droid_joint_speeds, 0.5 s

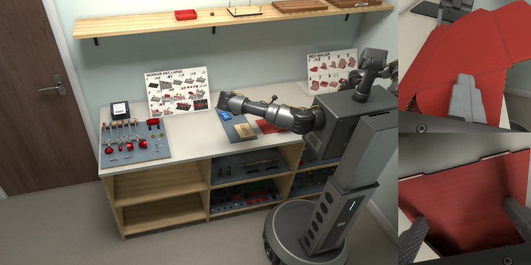R joints 93 50 -121 105 -46 6 56, 482 -290 817, 1 33 -94, -100 3 0, 100. L joints 86 46 -123 114 4 18 -116, 440 73 925, -3 -94 -34, -100 3 0, 0. Torso joints 712. Base. Camera -801 983 2037, 72 -20 -66, -27 -96 0

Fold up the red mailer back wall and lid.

[0.00, 0.00, 0.00, 0.00, 0.00, 0.00, 0.00, 0.09, 0.11, -0.08, 0.09, -0.22, -0.08, 0.24, 0.15, 1.00, 0.000, 0.000, 0.000, 0.000]
